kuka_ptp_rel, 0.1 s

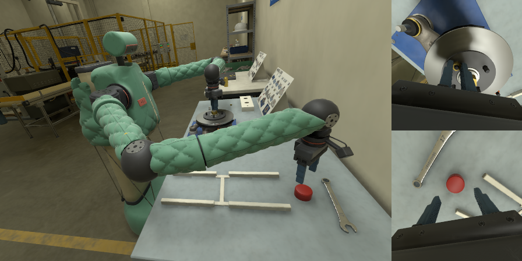R joints 82 48 -74 72 -98 97 -115, 939 -466 103, 0 0 -100, -67 -74 0, 72. L joints 95 33 -87 124 96 -92 133, 585 8 159, 0 0 -100, 67 -74 0, 17. Torso joints 557. Base. Camera 729 -974 535, -24 86 -45, 97 21 -12

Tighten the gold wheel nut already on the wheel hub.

L: PTP_REL {A1 -0.43, A2 -0.15, A3 0.44, A4 -0.12, A5 -0.08, A6 -0.62, A7 -10.83}
L: GRIP(13.8)
